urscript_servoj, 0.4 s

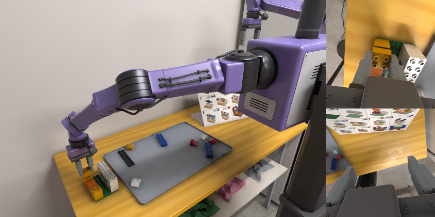R joints 127 54 75 93 65 131 172, 496 -277 474, 0 0 -100, 0 -100 0, 94. L joints 88 81 53 62 -51 -66 3, 382 675 73, -1 0 -100, 18 -98 0, 31. Torso joints 844. Base. Camera -330 700 640, 80 -42 -43, -47 -88 -2
servoj([2.2135, 0.9356, 1.3162, 1.6300, 1.1274, 2.2910, 3.0014]) # right
rq_move(0) # right
servoj([1.5301, 1.4094, 0.9305, 1.0752, -0.8977, -1.1587, 0.0597]) # left
rq_move(172) # left
set_torso([0.844])
set_base([0.000, 0.000, 0.0000])

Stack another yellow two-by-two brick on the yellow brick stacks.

servoj([2.2127, 0.9327, 1.3162, 1.6278, 1.1276, 2.2911, 3.0018]) # right
servoj([1.5038, 1.3880, 0.9215, 1.0547, -0.8755, -1.1277, 0.0374]) # left
rq_move(198) # left
set_base([0.000, 0.000, -0.0001])
